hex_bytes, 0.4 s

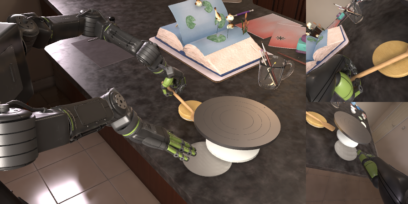R -5 690 725, 1 100 0, 98 -1 22, 28, tips 55 104 74, 26 141 100, 4 153 102, -18 147 95, -39 121 88. L 70 773 1155, 0 100 -1, -82 -1 -57, 2, tips 17 -34 107, 19 -57 107, 7 -45 62, -10 -43 56, -22 -41 51. Camera 794, -1 57 82, 100 1 0

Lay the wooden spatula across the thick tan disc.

800800800800800800B5C800800800800800800800800800800800800800800800800800800800800800C457F789B8117F273E80280081D8617FE80A84480281383C
